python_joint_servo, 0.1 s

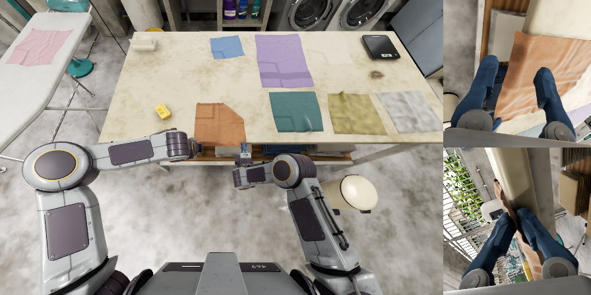R joints 89 -6 30 91 55 76 -64, 481 -103 821, 97 1 -26, -26 0 -97, 1. L joints 109 21 61 104 61 13 -99, 447 118 894, 42 0 -91, 91 1 42, 40. Torso joints 462. Base. Head 0 69. Camera 216 0 1479, 36 0 -93, 0 -100 0
right.servo_j([1.558, -0.112, 0.525, 1.591, 0.967, 1.318, -1.114])
right.gripper.move(0.001)
left.servo_j([1.895, 0.372, 1.071, 1.809, 1.068, 0.223, -1.729])
left.gripper.move(0.040)
torso.move(0.462)
base.move(0.000, 0.000, 0.000)
head.move(0.002, 1.200)

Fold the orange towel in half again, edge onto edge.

right.servo_j([1.558, -0.110, 0.527, 1.592, 0.970, 1.320, -1.114])
right.gripper.move(0.000)
left.servo_j([1.821, 0.404, 1.122, 1.891, 1.118, 0.425, -1.688])
